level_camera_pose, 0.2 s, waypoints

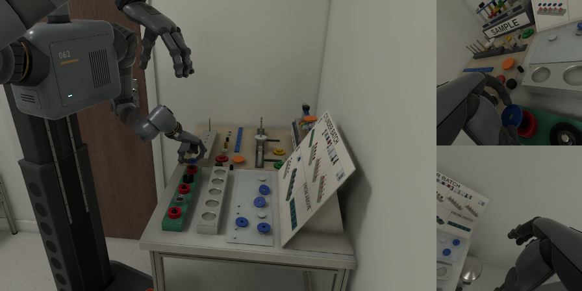R -119 156 731, 0 100 0, 89 0 -46, 96, tips 17 -13 122, 29 106 123, 6 107 125, -18 107 121. L -100 581 1080, 0 100 -1, -75 0 -66, 19, tips 16 -21 108, 26 -69 109, 6 -45 65, -14 -43 58. Base. Camera 645, 0 43 90, 100 0 0
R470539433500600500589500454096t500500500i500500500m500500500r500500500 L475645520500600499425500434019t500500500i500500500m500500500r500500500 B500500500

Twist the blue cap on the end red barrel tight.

L475647518500600500425500434004t503479492i498520489r500500499
